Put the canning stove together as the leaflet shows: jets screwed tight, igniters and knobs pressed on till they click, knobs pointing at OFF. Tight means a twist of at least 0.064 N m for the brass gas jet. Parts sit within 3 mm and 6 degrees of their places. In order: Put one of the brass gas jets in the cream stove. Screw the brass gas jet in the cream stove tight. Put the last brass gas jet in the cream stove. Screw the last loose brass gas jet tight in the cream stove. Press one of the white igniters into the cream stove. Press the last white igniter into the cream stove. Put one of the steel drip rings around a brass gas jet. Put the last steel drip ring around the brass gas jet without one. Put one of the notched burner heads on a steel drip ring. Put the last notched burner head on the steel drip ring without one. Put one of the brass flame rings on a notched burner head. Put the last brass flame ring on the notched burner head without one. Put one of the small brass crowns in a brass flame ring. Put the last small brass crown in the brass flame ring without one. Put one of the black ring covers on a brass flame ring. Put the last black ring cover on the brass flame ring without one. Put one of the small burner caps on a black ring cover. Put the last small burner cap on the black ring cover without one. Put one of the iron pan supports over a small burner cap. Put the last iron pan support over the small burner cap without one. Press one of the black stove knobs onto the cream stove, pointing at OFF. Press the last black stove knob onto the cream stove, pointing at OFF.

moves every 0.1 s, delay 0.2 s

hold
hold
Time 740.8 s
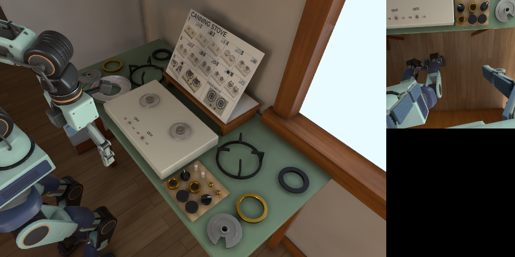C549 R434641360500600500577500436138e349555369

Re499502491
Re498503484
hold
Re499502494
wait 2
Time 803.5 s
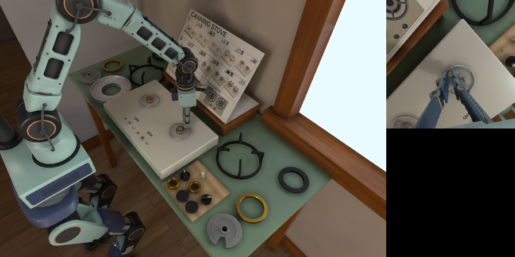C549 R495697435500600500515500401010e434568412

hold
R500501499
R500499498
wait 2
R500500500
hold
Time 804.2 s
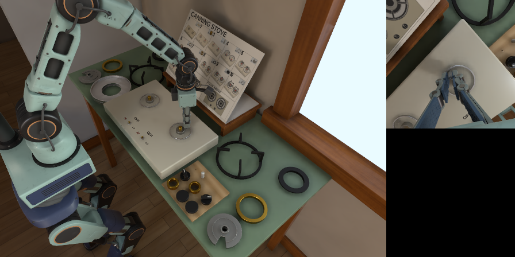C549 R495697435500600500515500401010e433568412

hold
hold
R500500499500500500514
R500500499500500500510
R500500500
hold
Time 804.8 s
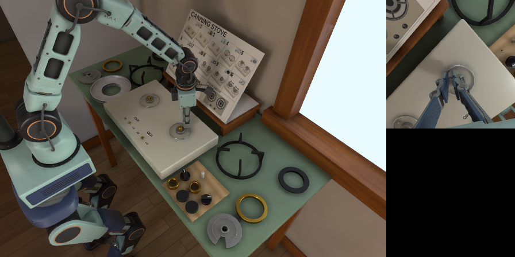C549 R495697435500600500515500401013e433568412

hold
hold
R500488499
R501478498
R503478493
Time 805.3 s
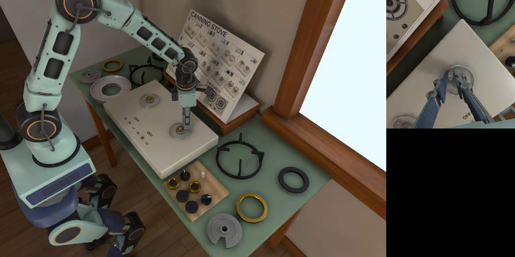C549 R495697435500600500515500401020e433568412

R506487486499501501500
R510494474500502501500
R512499462500504500500
R515505451500505500500
R517511445500506500500
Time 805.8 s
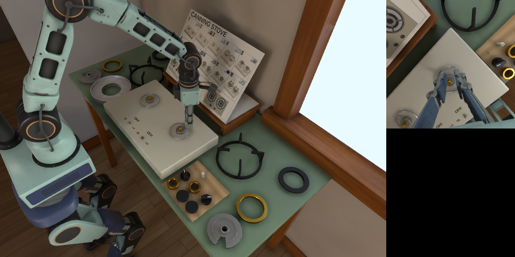C549 R498689426500600500513500401020e431566408

R519515442500507500500
R520516443500507500500
R517518452500505500500
R514520461499504499500
R508519474499503499500
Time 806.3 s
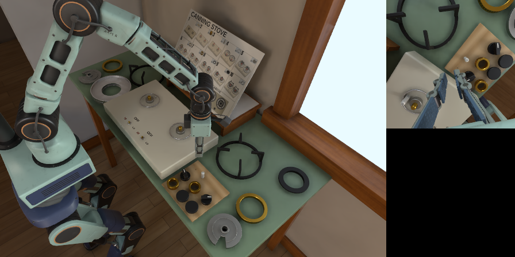C549 R507695396499600501501501400020e439569399

R505517484
R503511493
hold
hold
R499499500
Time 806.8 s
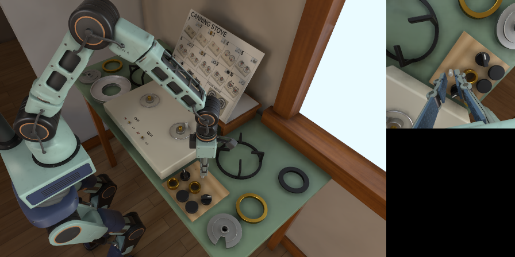C549 R511704386500600500498500400020e447574394

R499501500
R499509500
R498516500
R498516499
R499511499500501500479
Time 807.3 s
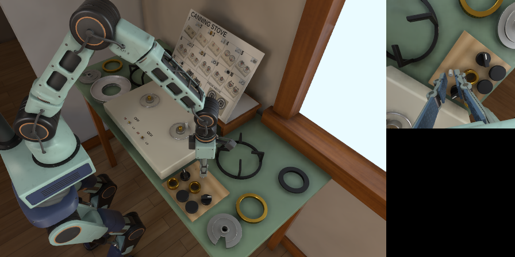C549 R510706386500600500498500400020e447575394

R500505500
R500502500500500500500
hold
hold
hold
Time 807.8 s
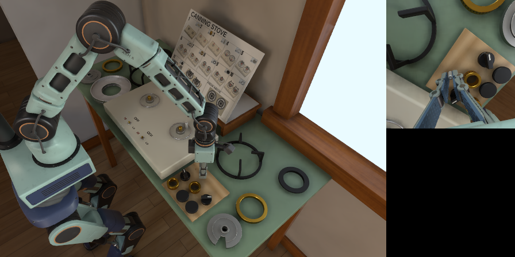C549 R510710386500600500497500400010e450577394

hold
hold
R499489501
R498478504500499500500
R495471510500496500500
R492471516500494500500
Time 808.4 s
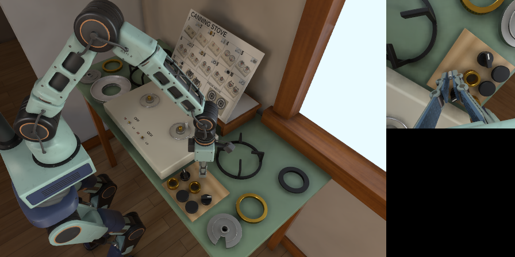C549 R510706386500600500498500400010e447574395

R487474526500493500500
R483477535500491501500
R477482543500488501500
R474485549500486501500
R470488551500485500500
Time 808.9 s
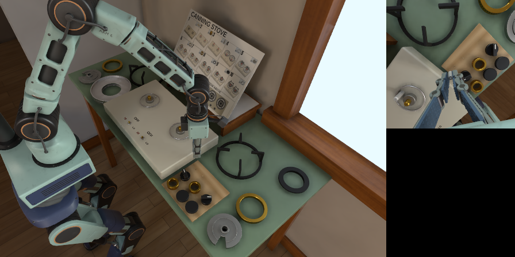C549 R502692402500600500514500401010e434566399

R469491551500484500500
R469492553500483501500
R470492554500483501500
R471492555501483501500
R471492555501483501500
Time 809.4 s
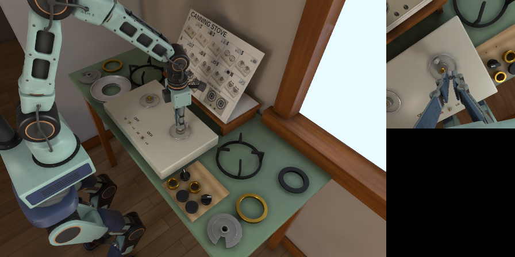C549 R486687431500600499543499410010e423561405

R471492556501483500500
R470492555500484500500
R471494553500486500500
R474499551501487501500
R477506543501489501500
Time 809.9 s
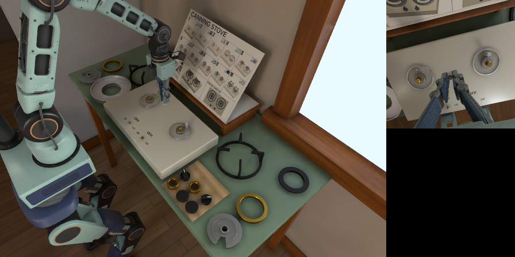C549 R471683458501600499566499425010e418561410

R480511536501491500500
R486515525501494500500
R491519516501496500500
R495520508
R498517503500499500500
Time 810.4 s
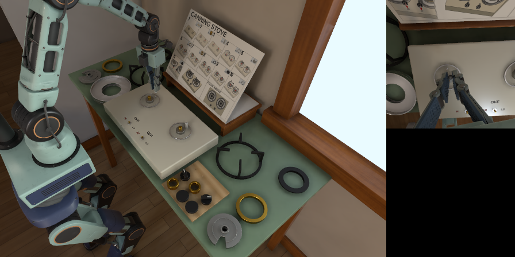C549 R461689478500600500578500438010e420565422

R500510500
hold
hold
R500499500
hold
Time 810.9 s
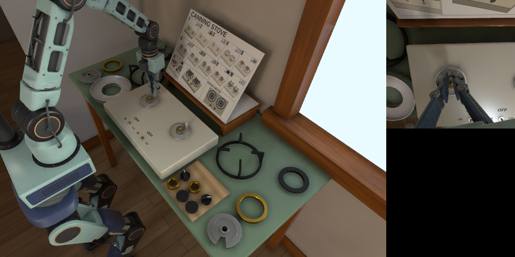C549 R460694479500600500579500438010e422567424

R500501500
R500502500
R500504500
R500505500
R500506500
R500506500
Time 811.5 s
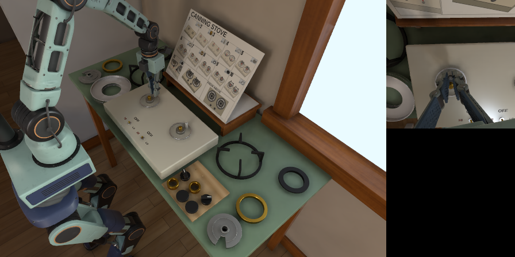C549 R460696479500600500579500438010e422568425

R500506500
R500506500
R500505500
hold
hold
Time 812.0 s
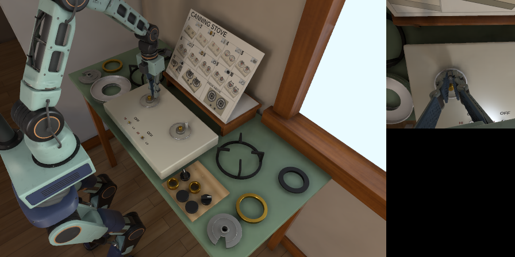C549 R460697479500600500579499438010e423568425

R500502500
R500500500
hold
R500499500
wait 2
R500499500501500500514
R500499500501500500510
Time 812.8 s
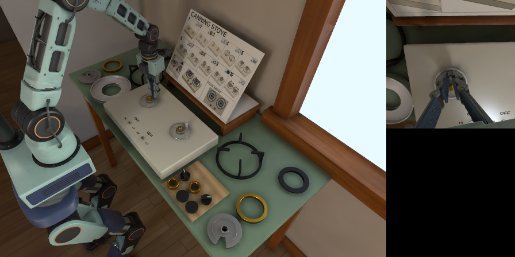C549 R460697479500600500579499438010e423568425

hold
hold
hold
hold
R501490500
R500480500500500500497
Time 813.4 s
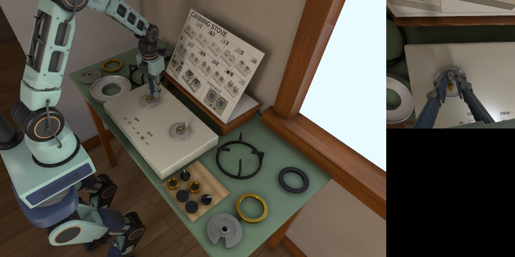C549 R460697479500600501579500438020e423568425

R496479501500498500500
R489486501499496500500
R477493503499492500500
R464498505500486500500
R451503508500478500500
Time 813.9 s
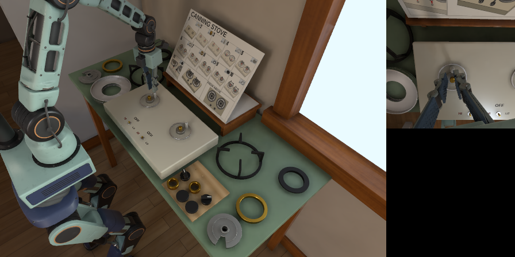C549 R457689479501600500581500442017e419565421

R442508509500472501500
R437511510500467501500
R438513510500464500500
R440514510500463500500
R441515509499464501500
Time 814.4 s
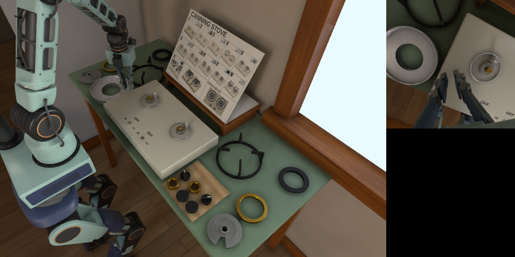C549 R425693484501600500600499494017e410563422

R441515509499466501500
R444515509500469501500
R451516509501475501500
R460517508500482501500
R474516505500489501500
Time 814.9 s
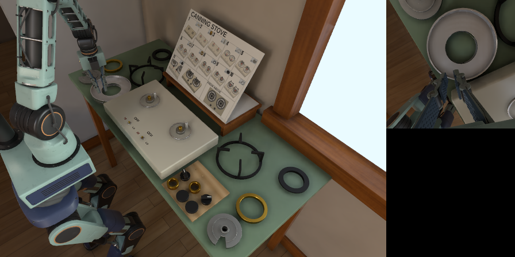C549 R397701489500600500587500549017e406565430

R484515502500493501500
R493509500
hold
hold
hold
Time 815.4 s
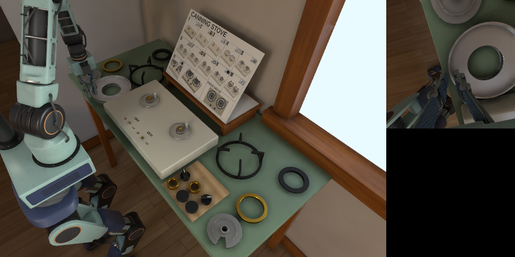C549 R386708491500600499578501562017e404570438

R500506501501500500500
R500512501
R500512500
R500508499500500500482
R500504499
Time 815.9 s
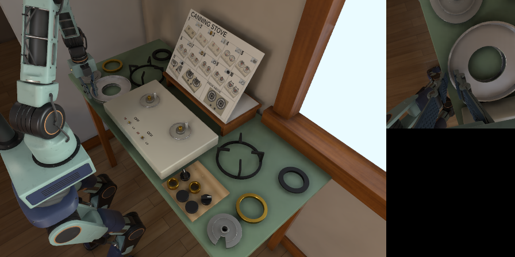C549 R386711491500600500579500562017e404571441

hold
hold
hold
hold
hold
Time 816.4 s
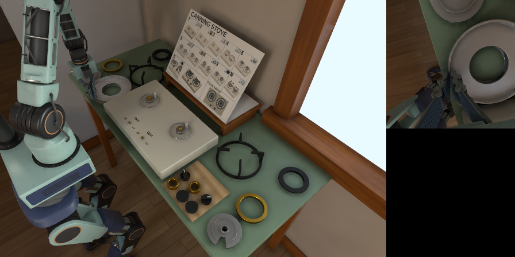C549 R386712491500600500578500562004e403572441

hold
R500487500
R500473500
R500460500
R501455498
R507458494500500499500
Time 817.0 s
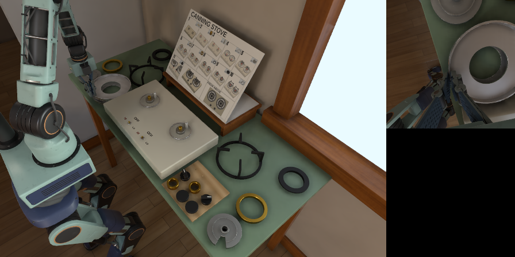C549 R386705491499600500579501562004e404567434

R516465489
R527472483501500499500
R538476477
R548482471501500498500
R555487467
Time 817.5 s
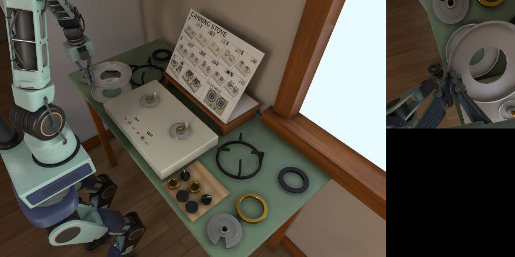C549 R395685485500600501578499562004e402558415

R556493465500501498500
R555497466500501498500
R551501469500500498500
R545504474500500498500
R532508482
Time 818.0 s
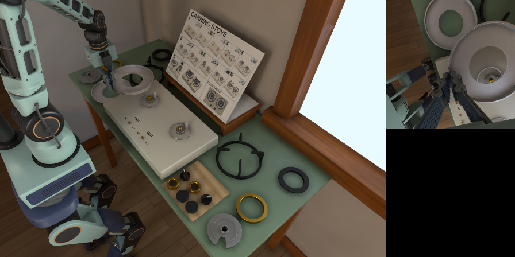C549 R424681467501600503579498562004e399555401

R520514489500500498500
R510523495
R503530498
R500528500
R499521500
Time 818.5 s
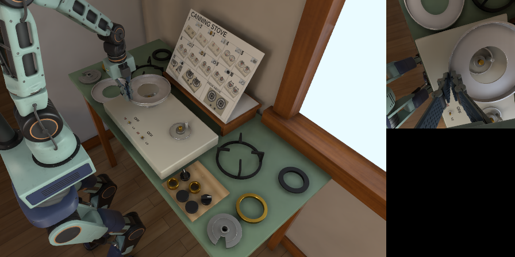C549 R436689459502600502579497562004e407557405

R500510500
hold
hold
R499500501
R499502502501500499500
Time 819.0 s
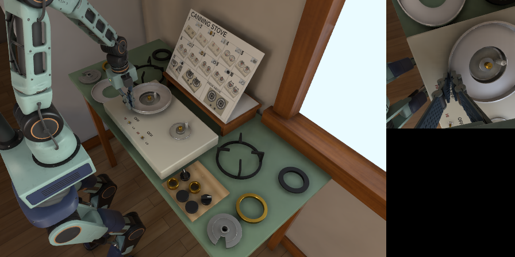C549 R436697459503600502579497562004e410558408

R500505501
R500507500
R500507500501500500500
R500506500
hold
